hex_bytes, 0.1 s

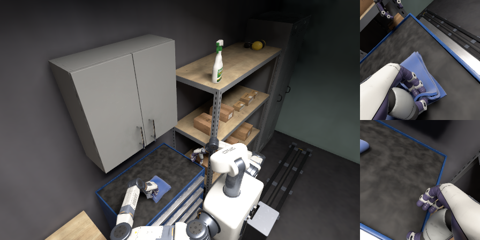R 104 1177 1078, -12 96 -25, -77 7 64, 51, tips 15 14 125, 21 80 126, 4 80 126, -12 80 122, -27 82 109. L -206 1219 819, -2 100 -2, -70 -3 -71, 8, tips 16 -39 123, 21 -61 125, 4 -62 124, -13 -59 122, -28 -61 109. Base. Camera 1252, -1 59 81, 100 2 0

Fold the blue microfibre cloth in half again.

80080080080080080076B8008008008008008008008008008008008008008008008027F77FF800800800FFF80C7837CE8018407E880082B7F6800800800800800800800800800
